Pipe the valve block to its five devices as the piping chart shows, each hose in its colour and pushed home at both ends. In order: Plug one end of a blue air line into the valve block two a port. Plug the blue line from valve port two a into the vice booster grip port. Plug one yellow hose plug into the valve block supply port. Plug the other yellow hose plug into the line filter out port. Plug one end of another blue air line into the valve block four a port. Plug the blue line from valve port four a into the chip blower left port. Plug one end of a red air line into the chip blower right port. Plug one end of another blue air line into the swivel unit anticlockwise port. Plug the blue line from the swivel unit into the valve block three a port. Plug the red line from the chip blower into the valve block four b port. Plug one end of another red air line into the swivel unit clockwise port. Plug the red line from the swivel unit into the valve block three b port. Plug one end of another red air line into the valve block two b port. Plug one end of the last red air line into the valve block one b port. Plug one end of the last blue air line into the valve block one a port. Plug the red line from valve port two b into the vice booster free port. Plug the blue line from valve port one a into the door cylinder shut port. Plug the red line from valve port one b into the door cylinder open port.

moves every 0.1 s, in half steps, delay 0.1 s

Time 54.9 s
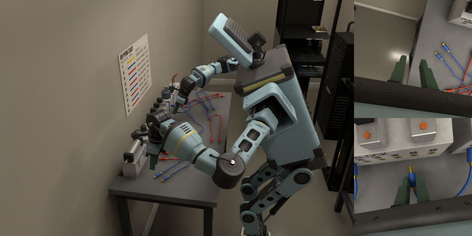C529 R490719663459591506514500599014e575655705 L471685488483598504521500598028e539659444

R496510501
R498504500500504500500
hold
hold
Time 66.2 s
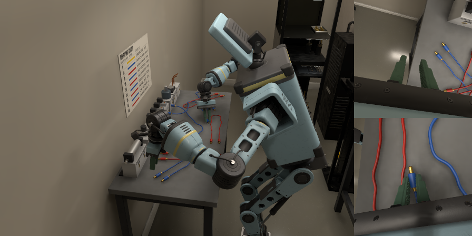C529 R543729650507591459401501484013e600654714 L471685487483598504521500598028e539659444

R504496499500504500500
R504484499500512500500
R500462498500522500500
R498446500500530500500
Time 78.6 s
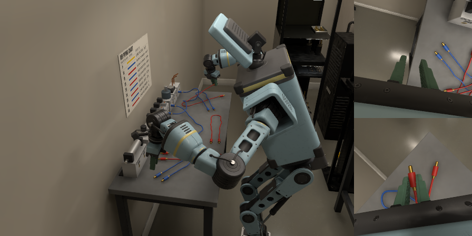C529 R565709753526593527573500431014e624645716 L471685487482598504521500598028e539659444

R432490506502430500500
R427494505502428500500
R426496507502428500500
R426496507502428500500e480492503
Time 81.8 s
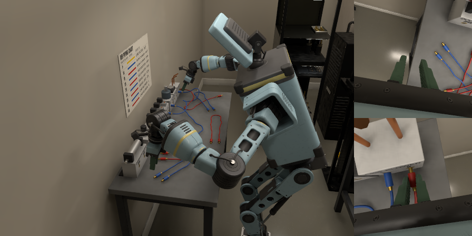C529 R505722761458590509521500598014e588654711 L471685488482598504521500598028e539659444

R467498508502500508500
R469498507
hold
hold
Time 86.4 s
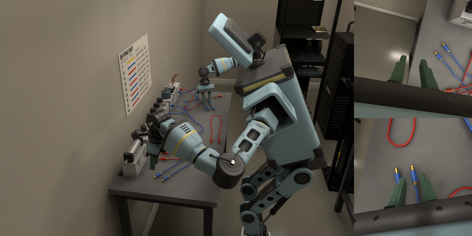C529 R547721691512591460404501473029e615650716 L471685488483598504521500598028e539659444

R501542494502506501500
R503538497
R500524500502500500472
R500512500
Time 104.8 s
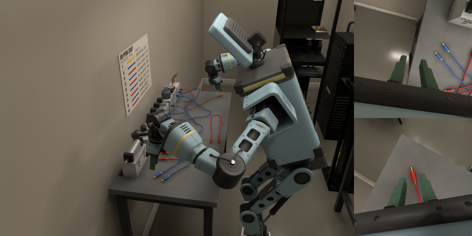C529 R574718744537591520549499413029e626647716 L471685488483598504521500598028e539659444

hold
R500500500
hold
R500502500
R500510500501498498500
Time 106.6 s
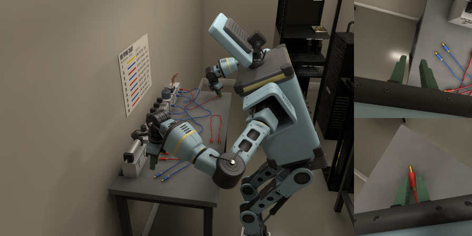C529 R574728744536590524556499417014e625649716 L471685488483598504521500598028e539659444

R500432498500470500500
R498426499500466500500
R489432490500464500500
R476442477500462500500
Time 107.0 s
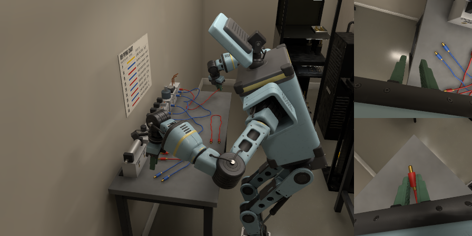C529 R574714744530590531573500431014e631643715 L471685488483598504521500598028e539659444

R458460461500458500500
R442476446500456500500
R429488435500456500500
R424496430500456500500
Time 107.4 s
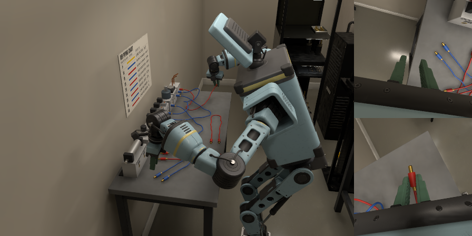C529 R566705736518590539590500457014e632642715 L471685487483598504521500598028e539659444

R421498426500454500500
R421498426500454500500e441526504
R421496426500454500500e441522502
R421494426498454500500e438522498
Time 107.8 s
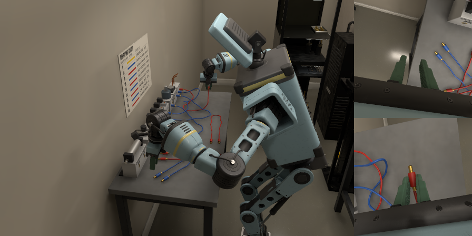C529 R549704721505590543599500490014e621648716 L471685488483598504521500598028e539659444

R422498424498454500500e435524495
R421496426500454500500
R421498426500454500500
R421498426500454500500
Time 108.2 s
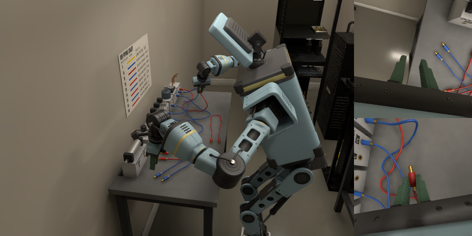C529 R532703704490590542597500524014e607653715 L471685488483598504521500598028e539659444

R423496426500454500500
R423496426500454500500
R421496426498456500500e433510477
R423498426498456500500e437508476
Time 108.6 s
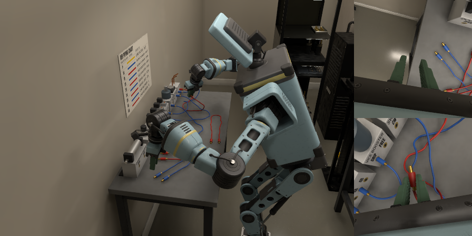C529 R515702688477591536583499556014e592658711 L471685488483598504521500598028e539659444

R429502435500456502500e445506476
R438512445500456500500
R450524460498458500500
R463538476498462500500
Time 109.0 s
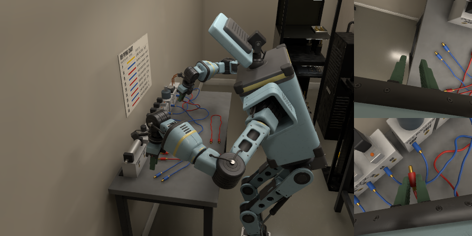C529 R500703674467591526560499580014e580660706 L471685487483598504521500598028e539659444

R475552491500464502500
R484556500500466502500
R488554503500470500500
R488544503500476500500
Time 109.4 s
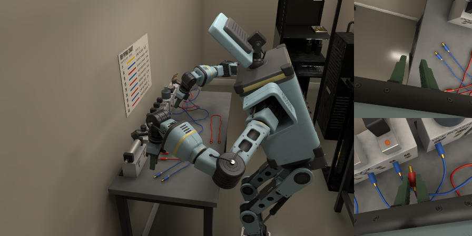C529 R494713671461591516536499593014e580663705 L471685488483598504521500598028e539659444

R492534502500482500500
R496522501500488500500
hold
R500502500
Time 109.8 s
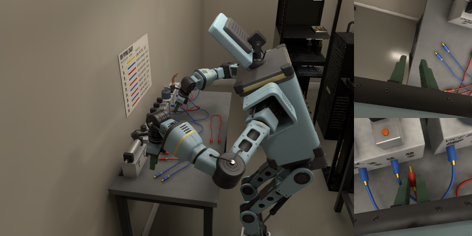C529 R492721672459591510522499598014e581666705 L471685488483598504521500598028e539659444

R500500500
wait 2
R495500505498500500500
R490500511
R488500511498498500500
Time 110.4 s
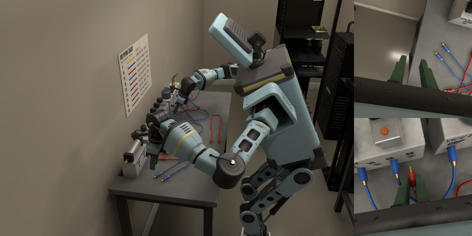C529 R491721672459591509522500598014e581666705 L471685487483598504521500598028e539659444

R487500507
R489500505
R488500503
R486500503
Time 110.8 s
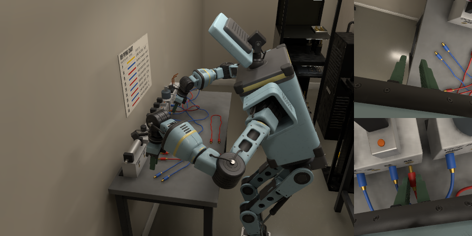C529 R489721674459591508521501598014e580666705 L471685488483598504521500598028e539659444

R484500504e489494496
R479500505500500502500
R473498506501500506500
R469498507
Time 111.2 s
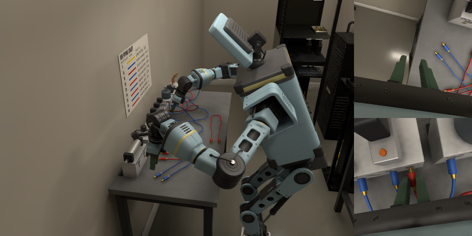C529 R486721674459591508520501598014e578665704 L471685487482598504521500598028e539659444

R465498508502502508500
R469498509
hold
hold
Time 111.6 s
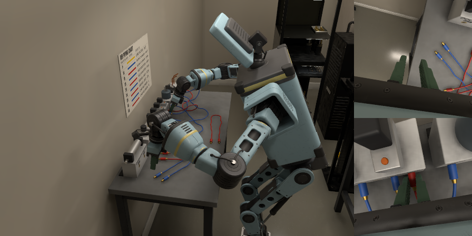C529 R484722675459591508521500598014e576666703 L472685487482598504521500598028e539659444

R485498506501500506500
R493498504500500502500
R498498500
R502498500500500500500
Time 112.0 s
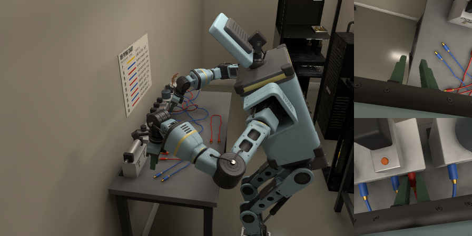C529 R484721675459591508521500598014e576666703 L471685487482598504521500598028e539659444

hold
hold
R502498500500500500515
hold
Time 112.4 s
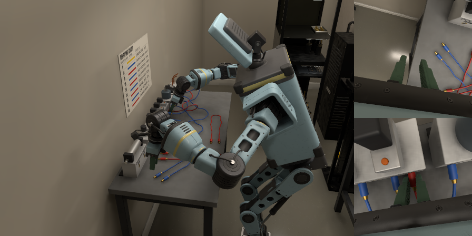C529 R484721675460591508521500598014e576666703 L471685487483598504521500598028e539659444

hold
hold
hold
hold
R500498500
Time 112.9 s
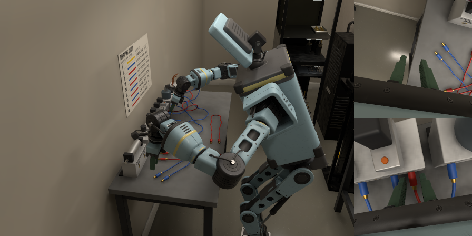C529 R485721675460591508521500598029e577666703 L471685488483598504521500598028e539659444

R502490500
R508478498
R518464490500494502500
R529458475500486502500
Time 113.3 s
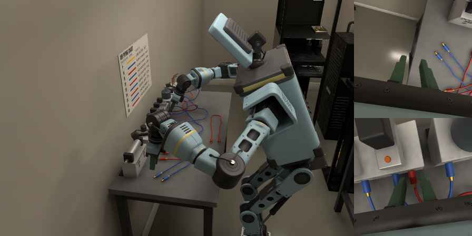C529 R486718674459591508520500598029e577665704 L471685488483598504521500598028e539659444

R544462453500474500500
R554472432500462498500e525482517
R562486415500450498500
R567498402500442500500
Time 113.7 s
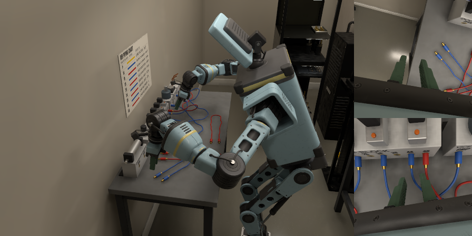C529 R496710663458591499498500600029e582661707 L471685488483598504521500598028e539659444

R572506397500438500500
R570504397500436500500
R570504395500436498500
R570506395500438498500e484504492
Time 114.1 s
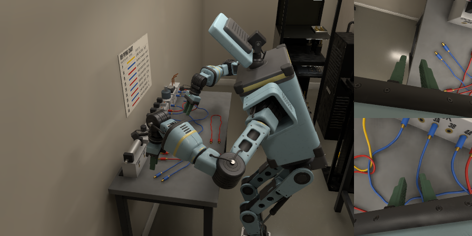C529 R511711641462591481454500589029e585662708 L471685488483598504521500598028e539659444

R570506395500438500500
R570502397500438500500
R572504397500438498500
R569504400500440498500
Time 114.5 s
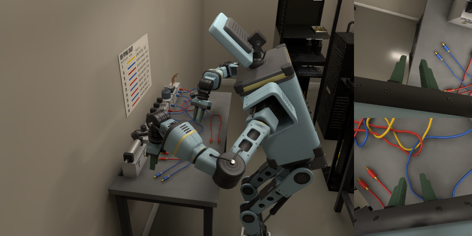C529 R526712619475591466419500558029e580664705 L471685488483598504521500598028e539659444

R568510404500442498500
R560514414498446500500e449518457
R546522434498458500500
R530526454500472500500
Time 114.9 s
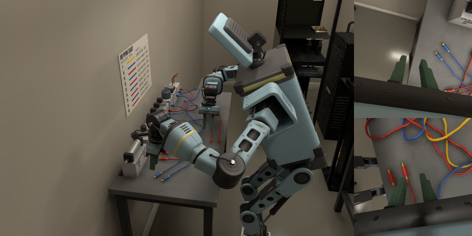C529 R540714599491591459402500520029e569668697 L471685487483598504521500598028e539659444

R517526475500486498500
R506522492
R500512500
hold
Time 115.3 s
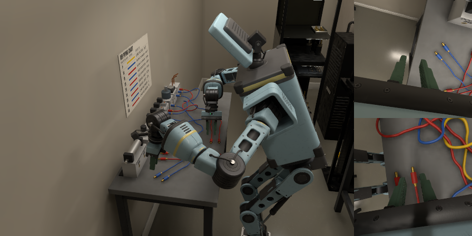C529 R543719595496591458401501511029e565672692 L471685488482598504521500598028e539659444

hold
R502512500500502500500
R502524500500504500500
R502536500500504500500
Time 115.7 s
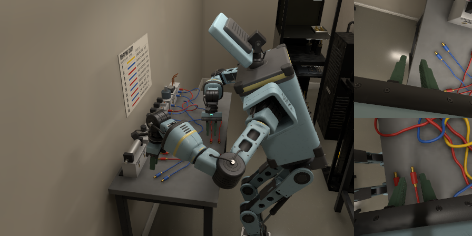C529 R543721595496591458401501512029e566673692 L471685487483598504521500598028e539659444

R500542500500504502500
R500536500
R502524500500502500472
R500512500
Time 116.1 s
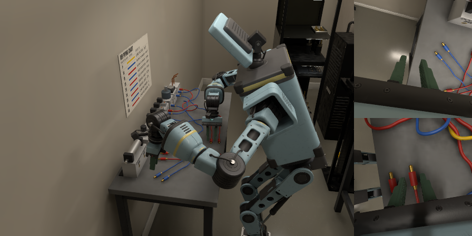C529 R543729595494591458401500514028e568677692 L471685488483598504521500598028e539659444

hold
hold
R498502500
R498494500
R496482501
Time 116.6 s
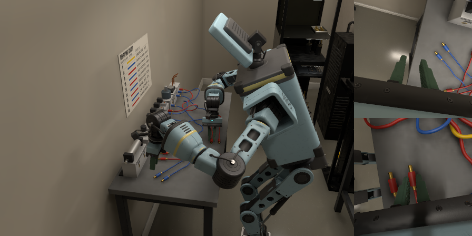C529 R543729595494591458401500515014e568678692 L471685487483598504521500598028e539659444

R493464506500502500500
R488452511500508500500
R473446527500518500500
R455444544500528500500e508458527
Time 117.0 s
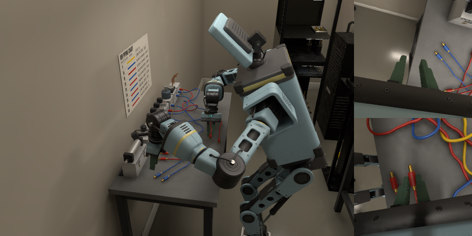C529 R541721596492591459402500519014e568675693 L471685487483598504521500598028e539659444

R438450560500538500500e516456531
R424454571500544500500
R419458577500548500500
R420458578500550500500
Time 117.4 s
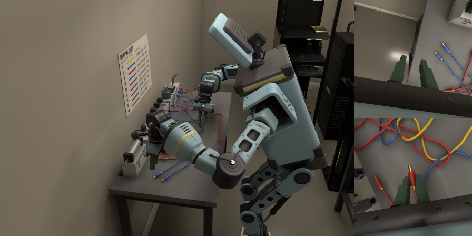C529 R527710610481591463412500547014e571666699 L471685488483598504521500598028e539659444

R423462582500550500500
R430466586500550500500
R446474593500548502500
R458482602500548502500e539478526
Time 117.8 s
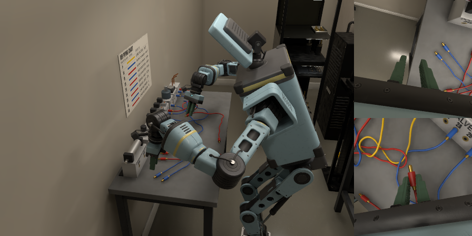C529 R511703628469591472435501576014e575661704 L471685487482598504521500598028e539659444

R473490611500546500500e548478528
R482494615500544500500e553482526
R487496618500544500500e553488523
R487496618500544500500e548486520
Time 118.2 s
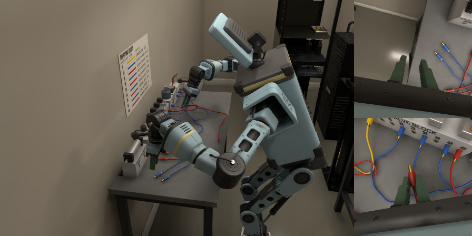C529 R506701652461591484464501593014e585657709 L471685488482598504521500598028e539659444

R489500618502542500500e543486517
R493500617502540500500
R498504615500534500500
R503506610500528500500
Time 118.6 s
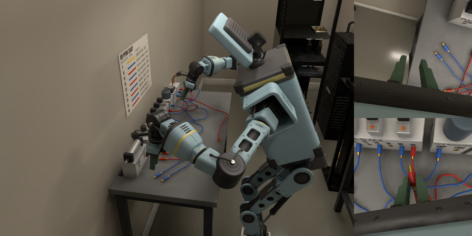C529 R504700677458591497494501600014e595654713 L471685487483598504521500598028e539659444

R508508611500524500500
R509510609502522500500
R510512604502520500500
R508514597500516502500
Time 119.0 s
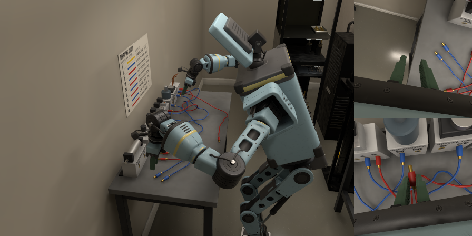C529 R505703701459591505512500599014e603653715 L471685488483598504521500598028e539659444

R502524580500514502500
R497536558500510500500
R489546533502506500500e485508497
R486554518
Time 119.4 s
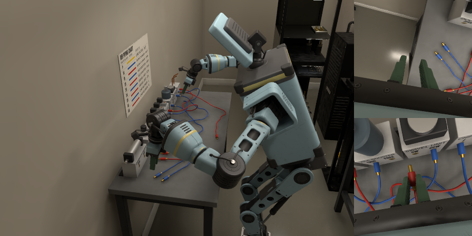C529 R506709717459591508521501598014e606653715 L471685488483598504521500598028e539659444

R485552506
R486546503500500500500
R490534502
R494522499
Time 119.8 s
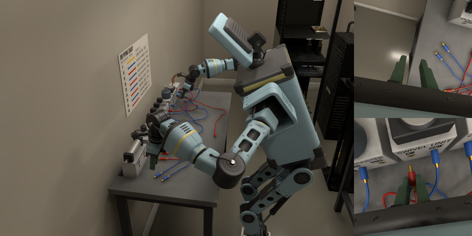C529 R503719718459591509521500598014e602657714 L471685488482598504521500598028e539659444

hold
R500502500
hold
hold
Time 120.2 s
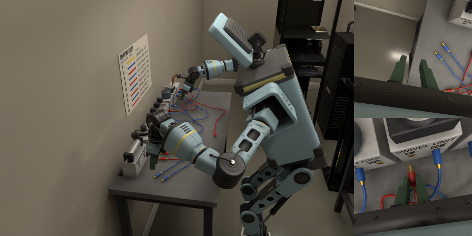C529 R502721718459591509521500598014e601658714 L471685488482598504521500598028e539659444

R493500506
R488500511
R486500511
R490502509
R489500507
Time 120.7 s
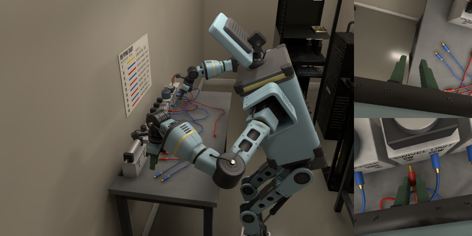C529 R500721720459591509521500598014e599658713 L471685488483598504521500598028e539659444

R488500503
R486500503500500502500
R484500504
R479498505500500502500
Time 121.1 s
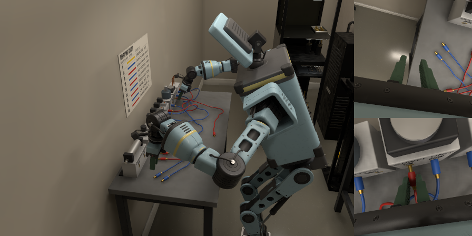C529 R498722721459591509521500598014e597659713 L471685488483598504521500598028e539659444

R471498507501500504500
R467498508501500506500
R465498508502500508500
R471498507502500508500
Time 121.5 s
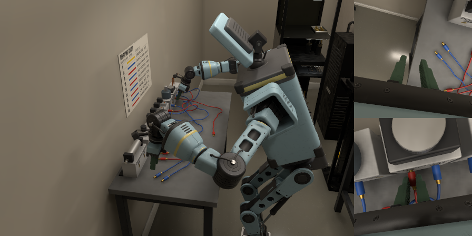C529 R495722722458591509521500598014e593660711 L472685487482598504521500598028e539659444

hold
hold
R482498504501500506500
R492498502501500504500
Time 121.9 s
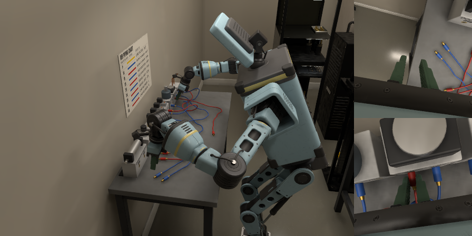C529 R495722722459591508521500598014e593660711 L472685487482598504521500598028e539659444

R498498500500500502500
R500498500500500500500
R500498500
hold
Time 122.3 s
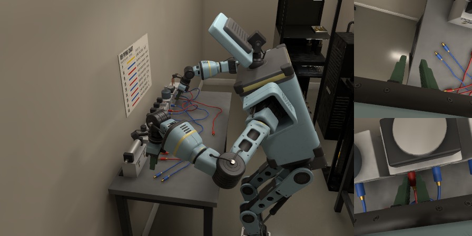C529 R495722722459591508521500598014e593660712 L471685487483598504521500598028e539659444

hold
R500498500500500500515
hold
hold
hold
